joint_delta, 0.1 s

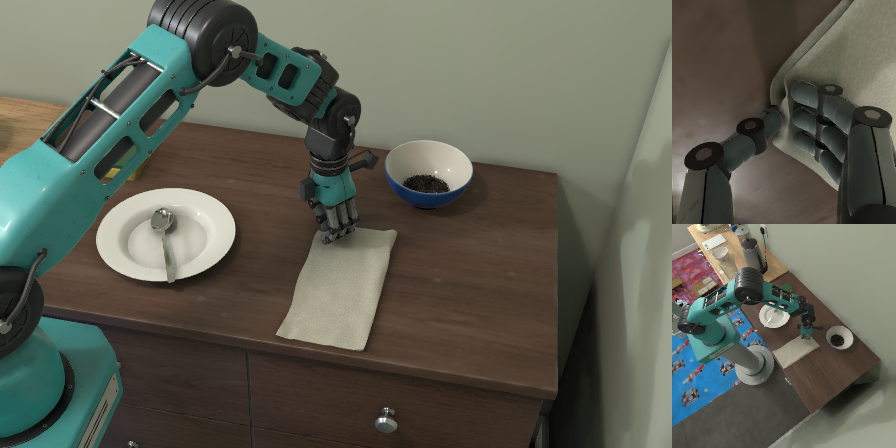R joints 31 58 83 5 40 96, 493 -309 14, -5 -4 -100, -65 -76 6, 6, tips 0 -9 120, 19 12 122, 0 12 122, -19 12 122. Camera -541 -486 962, 74 12 -67, 19 -98 3

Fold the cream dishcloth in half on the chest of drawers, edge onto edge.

R501495503498503500504t500497502i500500501m500501501r500501501
